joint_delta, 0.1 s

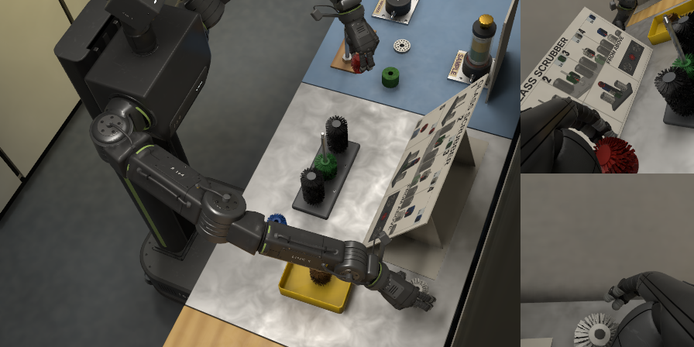R joints 84 18 -117 34 102 -22 58, 780 -192 64, 25 48 -84, 89 -45 0, 73, tips 13 -4 105, 20 82 105, 5 82 105, -8 33 56, -18 33 50. L joints 126 78 -123 119 96 -52 3, 468 277 202, 0 0 -100, -80 60 0, 34, tips 12 -14 104, 20 -61 105, 4 -61 105, -9 -36 47, -18 -35 42. Torso joints 740. Base. Camera 889 -799 1555, -32 43 -84, 90 42 -13

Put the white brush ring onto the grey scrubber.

R477491515476506508477501i500501501l500500500 L500500500500500500500485t502472492i499512497m500513496r500500500l500500500 B500500500
